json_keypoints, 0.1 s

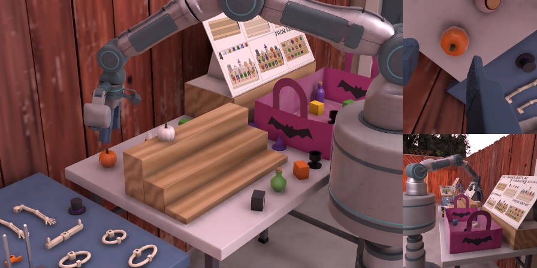R 720 347 107, 16 7 -98, -43 90 0, 62. Base. Camera -425 1415 861, 54 -72 -43, -80 -60 -1
{"arm": {"points": [701.5, 338.3, 225.1, 737.8, 310.1, 107.0, 703.0, 383.9, 106.8]}, "base": [0.0, 0.0, 0.000]}

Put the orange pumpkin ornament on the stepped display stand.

{"arm": {"points": [701.0, 338.8, 223.3, 737.5, 310.8, 105.2, 702.7, 384.6, 105.1]}}
